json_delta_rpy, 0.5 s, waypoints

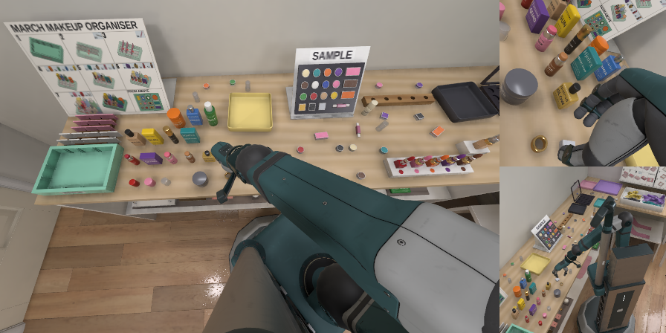R 44 418 97, 1 1 -100, -1 100 1, 37, tips 15 21 124, 21 73 125, 4 73 125. Base. Head 52 69. Camera -25 217 606, 23 28 -93, 78 -62 0

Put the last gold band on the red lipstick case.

{"arm": {"position": {"x": -7.4, "y": 0.9, "z": -83.5}, "rotation": {"roll": 0.1, "pitch": 0.3, "yaw": 0.8}, "grip": 0.39, "thumb": {"thumb_x": 0.1, "thumb_y": -0.2, "thumb_z": 0.0}}}
